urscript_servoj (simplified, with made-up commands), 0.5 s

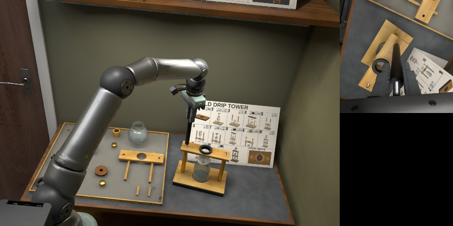R joints 30 39 -16 68 10 74 -163, 521 -395 1120, 0 0 -100, 89 47 0, 17. Torso joints 586. Base. Camera -553 -290 1910, 81 -2 -59, 4 -100 8
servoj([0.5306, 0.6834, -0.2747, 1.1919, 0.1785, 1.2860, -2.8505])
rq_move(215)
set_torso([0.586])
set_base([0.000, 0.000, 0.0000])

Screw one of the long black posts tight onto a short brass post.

servoj([0.5295, 0.6844, -0.2727, 1.2075, 0.1783, 1.2696, -2.8503])
rq_move(254)
